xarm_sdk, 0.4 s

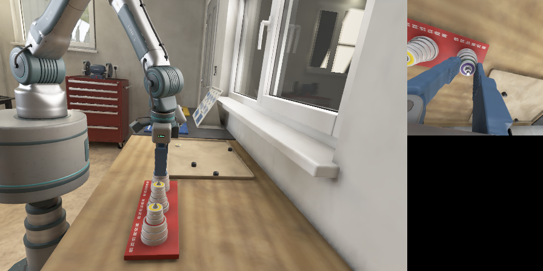R 338 -420 882, 6 13 -99, 39 91 14, 30. Base. Camera 116 -991 1156, 51 81 -27, 86 -51 9
arm.set_servo_cartesian([337.5, -419.9, 881.8, 171.8, 0.1, 156.8])
arm.set_gripper_position(283)
base.move(0.0, 0.0, 0.0)

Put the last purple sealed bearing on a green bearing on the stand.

arm.set_servo_cartesian([337.5, -419.8, 881.3, 171.7, 0.0, 156.8])
arm.set_gripper_position(424)
base.move(0.0, -0.2, 0.0)
